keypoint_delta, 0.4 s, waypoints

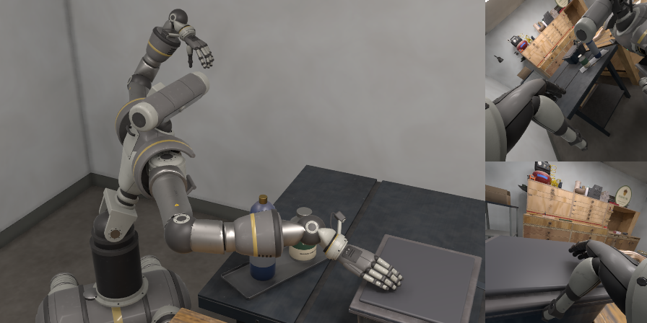R 325 879 1126, 64 77 8, 51 -35 -78, 81, tips 13 -19 99, 17 97 99, 3 98 101, -10 98 97, -23 95 80. L -174 671 2129, 14 98 -16, -64 21 74, 81, tips 13 10 103, 18 -89 104, 3 -90 105, -11 -90 102, -24 -88 86. Camera 1049, 0 45 89, 100 1 0

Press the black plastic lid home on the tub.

R503500498t500501500i500500500m500500500r500500500l500500500 L500500500
